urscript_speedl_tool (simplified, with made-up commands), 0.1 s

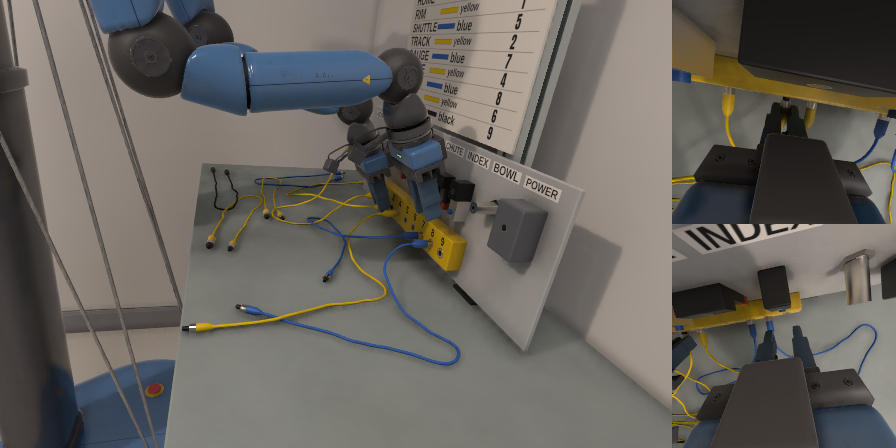R 182 219 647, 41 90 11, 26 0 -97, 26. L 138 292 866, 41 91 11, 26 0 -97, 13. Base. Camera 362, 4 38 92, 99 -12 0

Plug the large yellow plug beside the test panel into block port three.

right: speedl(in_tool([0.000, 0.000, 0.000, 0.00, 0.00, 0.00]), a=5)
right: rq_move(185)
left: speedl(in_tool([0.030, 0.000, 0.013, 0.00, 0.00, 0.00]), a=5)
left: rq_move(255)
set_base([0.000, 0.000, 0.00])
